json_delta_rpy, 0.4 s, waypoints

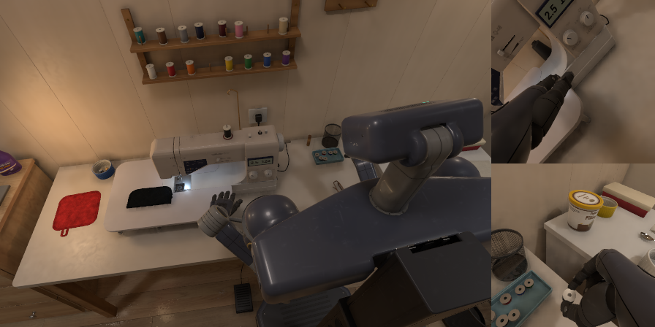R 492 -276 851, 40 13 -91, 26 -97 -2, 7, tips 15 31 124, 15 62 125, 6 44 68, -10 41 60, -22 40 55. L 302 298 865, 2 5 -100, -95 32 0, 29, tips 56 -104 74, 27 -143 96, 4 -153 102, -18 -145 98, -40 -123 85. Base. Camera -180 307 1749, 63 -12 -77, -22 -97 -4

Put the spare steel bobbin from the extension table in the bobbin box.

{"right": {"position": {"x": 57.7, "y": 11.7, "z": -41.1}, "rotation": {"roll": -0.1, "pitch": 0.0, "yaw": -10.1}, "grip": 0.00, "thumb": {"thumb_x": 0.1, "thumb_y": 4.7, "thumb_z": -0.9}, "index": {"index_x": 0.4, "index_y": -3.4, "index_z": -0.9}, "middle": {"middle_x": -0.1, "middle_y": 0.0, "middle_z": -0.2}, "ring": {"ring_x": -0.2, "ring_y": 0.3, "ring_z": -0.2}, "little": {"little_x": 0.4, "little_y": -0.1, "little_z": -0.1}}, "left": {"position": {"x": -0.2, "y": 0.0, "z": 0.0}, "thumb": {"thumb_x": 0.1, "thumb_y": -0.2, "thumb_z": 0.1}, "index": {"index_x": 0.2, "index_y": -0.5, "index_z": 0.6}, "middle": {"middle_x": 0.2, "middle_y": 0.3, "middle_z": 0.4}, "ring": {"ring_x": -0.2, "ring_y": 0.4, "ring_z": 0.4}, "little": {"little_x": 0.0, "little_y": 0.1, "little_z": 0.1}}}
